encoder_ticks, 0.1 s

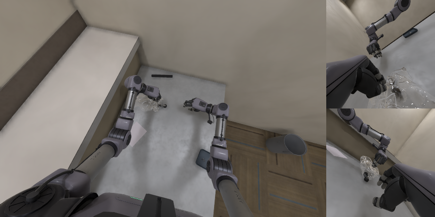R joints 21 6 76 74 -80 -79, 538 -100 77, 13 53 -84, 21 81 54, 31, tips 15 24 124, 23 71 125, 5 70 125, -11 40 66, -27 37 59. L joints 28 2 77 53 -97 -77, 540 125 94, 2 -25 -97, -5 97 -25, 0, tips 15 -36 124, 21 -49 125, 5 -46 125, -12 -43 56, -28 -40 51. Torso joints 483. Base. Camera 215 12 810, 35 8 -93, 21 -98 0
2284,2115,2911,2889,1132,1150,31,15,24,124,23,71,125,5,70,125,-11,40,66,-27,37,59,2366,2067,2922,2653,945,1175,0,15,-36,124,21,-49,125,5,-46,125,-12,-43,56,-28,-40,51,483,0,0,2048

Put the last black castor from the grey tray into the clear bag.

2284,2114,2911,2889,1132,1150,39,61,58,110,27,116,117,5,112,125,-12,52,98,-27,42,77,2365,2067,2923,2653,945,1175,0,17,-54,118,20,-39,121,5,-39,121,-12,-43,56,-27,-39,51,483,0,0,2048
